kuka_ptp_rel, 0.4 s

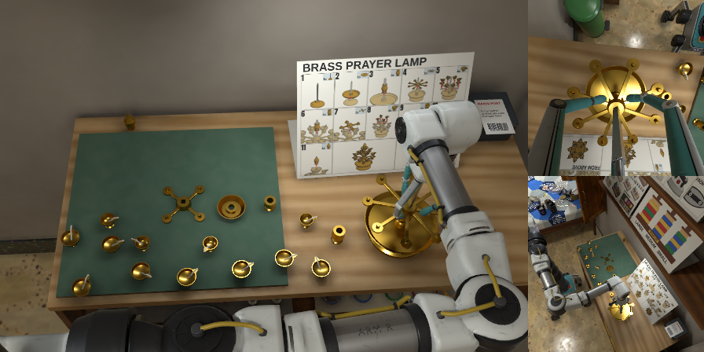R joints 77 91 -80 96 90 -85 -60, 421 -652 127, 0 2 -100, 42 91 2, 49, tips 0 -28 199, 26 15 200, -30 18 200. Torso joints 367. Base. Camera -177 -257 1183, 55 -6 -83, -7 -100 3

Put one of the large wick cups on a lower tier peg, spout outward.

PTP_REL {A1 1.00, A2 0.31, A3 1.31, A4 0.69, A5 0.27, A6 -2.28, A7 0.41}
GRIP(50.6)
SET_thumb({thumb_x 0.0, thumb_y -0.8, thumb_z 0.9})
SET_middle({middle_x 3.0, middle_y -2.3, middle_z 0.0})
